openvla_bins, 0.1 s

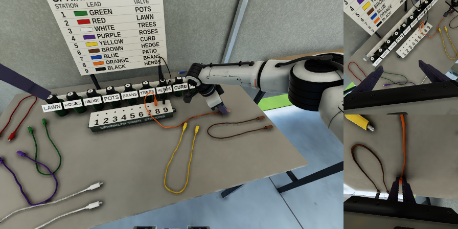R 242 -20 647, 61 45 65, -12 -76 64, 12. L -367 -73 350, 15 37 92, 90 33 -28, 128. Base. Head 0 50. Camera 498, 0 -65 -76

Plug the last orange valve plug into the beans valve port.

128 128 128 128 128 128 1 128 128 128 128 128 128 255 128 128 128 128 128
